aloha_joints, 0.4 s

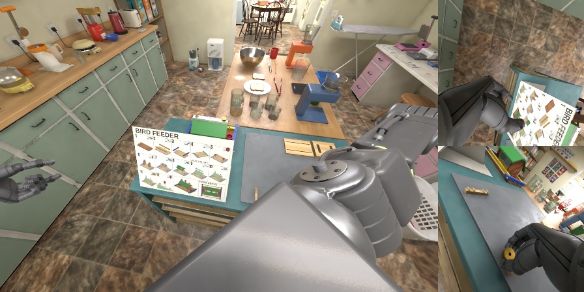R joints 36 91 -144 118 -60 -65 158, 73 -430 24, 0 0 -100, 94 -35 0, 19, tips 13 24 105, 20 54 105, 5 55 105, -8 34 48, -18 34 44. L joints 117 65 -118 108 117 -59 135, 505 201 355, 22 -89 -40, 2 -41 91, 25, tips 13 -13 105, 13 -66 106, 6 -37 62, -8 -34 56, -18 -33 50. Torso joints 883. Base. Head -35 52. Camera 114 -44 686, 50 -35 -79, -57 -82 0
[2.049, 1.139, -2.062, 1.884, 2.042, -1.029, 2.350, 0.31, 0.013, -0.013, 0.105, 0.013, -0.066, 0.106, 0.006, -0.037, 0.062, -0.008, -0.034, 0.056, -0.018, -0.033, 0.050, 0.632, 1.586, -2.515, 2.067, -1.047, -1.134, 2.751, 0.23, 0.013, 0.024, 0.105, 0.020, 0.054, 0.105, 0.005, 0.055, 0.105, -0.008, 0.034, 0.048, -0.018, 0.034, 0.044, 0.883, 0.000, 0.000, 0.000, -0.611, 0.906]

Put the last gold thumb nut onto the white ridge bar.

[2.048, 1.139, -2.065, 1.885, 2.041, -1.025, 2.349, 0.32, 0.013, -0.013, 0.105, 0.013, -0.066, 0.106, 0.005, -0.037, 0.062, -0.008, -0.034, 0.055, -0.018, -0.033, 0.050, 0.586, 1.698, -2.423, 2.149, -1.066, -1.069, 2.700, 0.04, 0.013, 0.033, 0.102, 0.019, 0.050, 0.104, 0.005, 0.049, 0.103, -0.009, 0.035, 0.047, -0.018, 0.035, 0.043, 0.884, 0.000, 0.000, 0.000, -0.608, 0.907]
